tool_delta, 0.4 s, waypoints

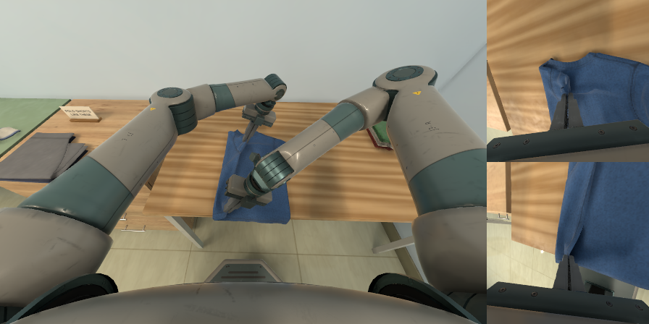R -53 539 220, -48 88 -1, 87 48 -5, 3. L 11 525 547, -36 93 -1, 93 36 -4, 4. Base. Head 0 52. Camera 576, 0 79 62, 100 0 0

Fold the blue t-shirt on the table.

R500509509507500501497 L500513517506501501497 B499500500 E499500
